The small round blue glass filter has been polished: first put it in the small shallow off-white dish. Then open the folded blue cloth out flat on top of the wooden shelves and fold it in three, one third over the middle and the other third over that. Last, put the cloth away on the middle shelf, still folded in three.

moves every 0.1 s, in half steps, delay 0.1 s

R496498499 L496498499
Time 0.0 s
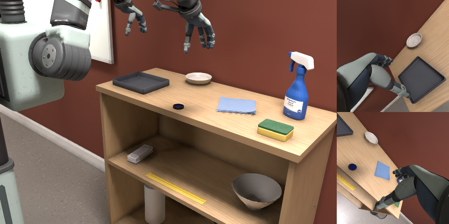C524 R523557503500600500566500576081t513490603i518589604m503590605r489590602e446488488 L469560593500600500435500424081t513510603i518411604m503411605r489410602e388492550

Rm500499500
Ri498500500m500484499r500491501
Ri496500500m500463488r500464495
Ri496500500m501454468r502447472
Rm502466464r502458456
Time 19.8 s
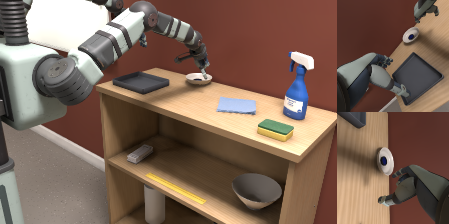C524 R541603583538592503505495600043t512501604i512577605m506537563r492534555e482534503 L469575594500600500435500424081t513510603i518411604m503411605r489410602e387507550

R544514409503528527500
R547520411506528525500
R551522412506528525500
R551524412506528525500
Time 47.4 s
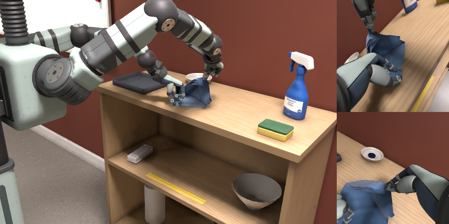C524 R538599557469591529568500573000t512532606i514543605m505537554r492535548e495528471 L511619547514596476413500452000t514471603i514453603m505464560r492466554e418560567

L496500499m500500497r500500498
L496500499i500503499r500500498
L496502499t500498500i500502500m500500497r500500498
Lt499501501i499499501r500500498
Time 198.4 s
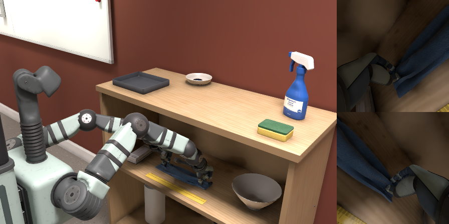C524 R540714551499600499565501576000t514532603i514546604m506537554r492536548e474626508 L501713589499600499434499425000t513468603i514455604m506463554r492464548e419644559

Rt499493502i498507502m499499506r500498506 L498498499t499507501i498493501m500500507r500500506
Ri499506501m500500504 Lt499507501i499494501r500501504
Ri500502500m500500502 Lt500503500m500500503
Rt500499500m500500501 Li500498501r500501501
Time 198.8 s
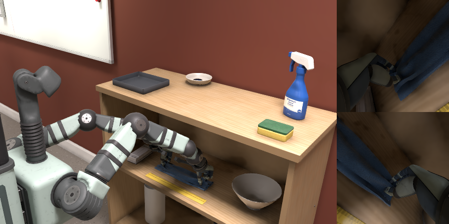C524 R541714551499600499565501576007t512526605i513553605m505537562r492533555e474625508 L501713589499600499434499425006t512474604i513448605m506463562r492466555e419644559

L498500499t500502500i499496501
R498500499t500498500i499502500 L498502499
R498502499
Ri500502500 L496504501i499497500
R498502499i500501500 Lt500502500i499495500
R497502501t500497500i500503500 Lt500503500i499494500
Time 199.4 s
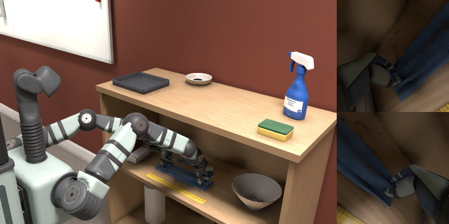C524 R541714551499600499565501576009t512524605i513555605m505537562r492533555e474625508 L501713589499600499434499425008t512476604i513446605m506463562r492466555e419644559

R497504501 L498502499i499494500
Li500494501
R498504499i500501500 Lt501504501i500493501
Rt501496499i500503500
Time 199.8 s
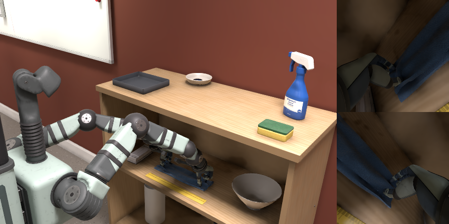C524 R541714551499600500565501576012t512522605i513557605m505537562r492533555e474626508 L501713589499600499434499425013t512478604i512442605m506463562r492466555e419644559

Rt501495499i500504500 Lt500502500i500494500
R498502499t501495500 L497504501
Rt500495500i499505500 Lt500502499
R498502499t500494501i499506501 Lt500504500i500495501
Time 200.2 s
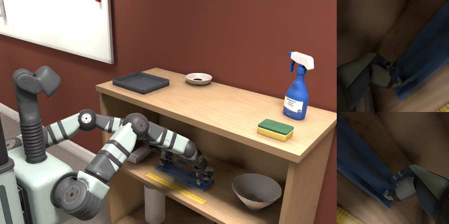C524 R541715551499600500565501576017t513518604i513559605m505537562r492533555e474626508 L501713589499600499434499425017t513480604i513438605m506463562r492466555e419644559

Rt500494500i499506500 Lt500505500i500494501
Rt500494500i500507500 Lt500505500i500492500
R498504499t500495500i500506500 Lt500502500
Rt500493500i500508500 L498502499497500501500t500503500i500492500
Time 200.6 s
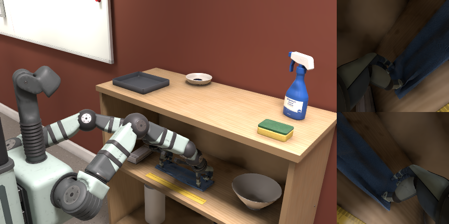C524 R541715551499600500565501576024t513513604i512564605m505537562r492533555e474626508 L501713589499600500434499425024t513485604i513434605m506463562r492466555e419644559

Ri500508500 Lt500503500
Lt500504500
hold
Rt500501501i500501501 Lt500503501i500497500
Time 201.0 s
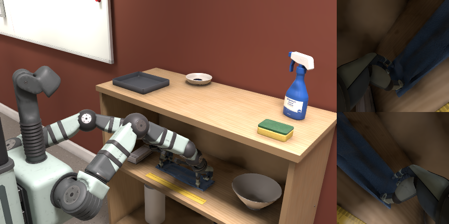C524 R541715551499600500565501576031t513509604i513569605m505537562r492533555e474626508 L501713589499600499434498425028t512487604i513431605m506463562r492466555e420644559

Rt500509500i500493500m500500499
R498502499t501516499i501486499m500500497r500500498 Lt500496500i500503500
R499494497t501519497i502482497 L496496499502500501500t501489498i501510499m500500498r500499498
R497482497t501513498m500500497r500500497 L494484498503500499500t501483497i501516498m500500497r500500497
R491462488501502498500t500505499i500495499m500500497 L488468491504500495500
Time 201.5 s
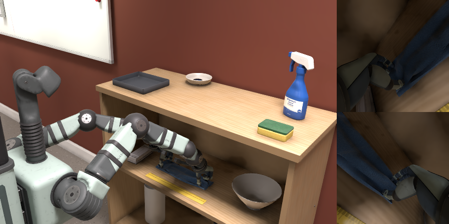C524 R541715551499600500565501576011t513523603i513556604m505537560r492534554e474626508 L501713589499600499434498425023t513484604i513434605m506463562r492466555e419644559

R483450483504502495500t499500501i499501501r500500498 L481454487506500494500t500494499i500506499m500500497r500500498
R482454481506500494500t499498501m500500497r500500498 L479456482506500494500t499513502i499490501m500500503r500500503
R485468484506500496500t499491502i499508502m500500503r500500504 L483468483506500496500t499516503i499487502m500501503
R491484490t500489501i499511501 L491484490m500500503
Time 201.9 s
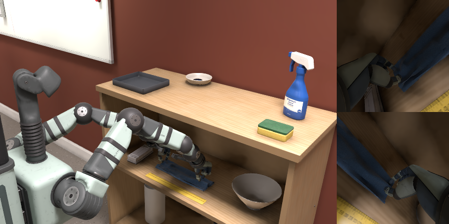C524 R538706548502600502566497575005t513527603i513552604m505537556r492534551e469619506 L498705587502600503434504425009t513475603i513444604m506463559r492466553e416636560

Rt500487501i499512501m500500503 Lt500506500
Rm500500502
Ri500504500m500500503
R498498499
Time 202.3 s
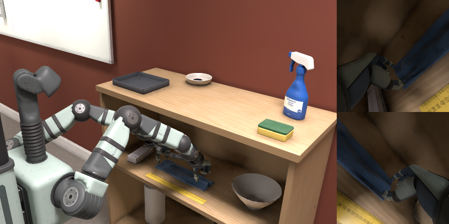C524 R537705547503600503566496575024t513514605i512565605m505536560r492534555e468618505 L497703585503600504434505425027t512488604i513433606m506464562r492466556e414634560

Rt500504500i500499500
R506502502497500501500t500505500i500495500
R518508504497500503500t500505500
R527518508494500504500t500501500i500498500
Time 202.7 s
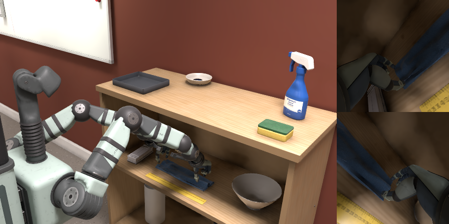C524 R538705547502600502566497575021t513516605i512563605m505536563r492534555e468618505 L497703585503600504434505425027t512488604i513433606m506464562r492466556e414634560

R531526509492500505500t500506499i500495499m500500499r500500499
R523528508t500501500i500498500m500501500r500501500
R511528506t500503500i500497500m500501500r500501500
R503524503500500500500t500501500i500499500m500500501r500500501
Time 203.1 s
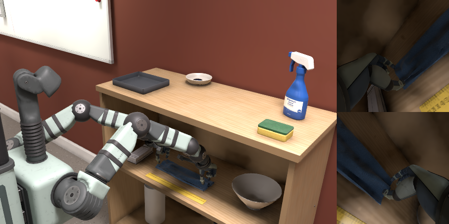C524 R544711549499600498566502575017t513519604i512560605m505537562r492534555e475624506 L497703585503600504434505425027t512488604i513433606m506464562r492466556e414634560

R501520503t500499500i501500500
R500512500t500495500i500504500
Rt500494500i500505500
hold
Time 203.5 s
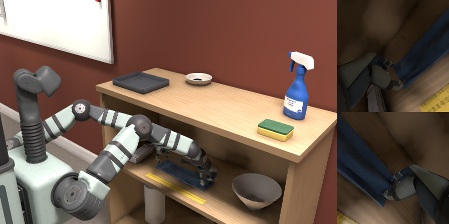C524 R544714549498600498566503575018t513518604i513561605m505537563r492534556e477627507 L497703585503600504434505425027t512488604i513433606m506464562r492466556e414634560

Rt500498500
Rt500496500i500505501
Rt500496500i500506501
Rt500496500i499506501
Rt500499500i499504500
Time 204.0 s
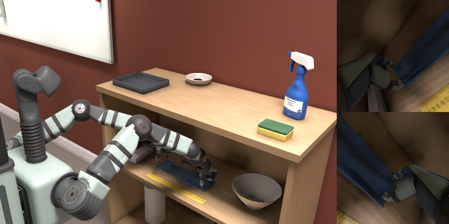C524 R544714549499600498566502575026t513512604i513566606m505537563r492534556e477627507 L497703585503600504434505425027t512488604i513433606m506464562r492466556e414634560

Rt500499500i499505500
Rt500501500
Rt500498500i500505499
Rt500499500
R498490499t500497500i501504499
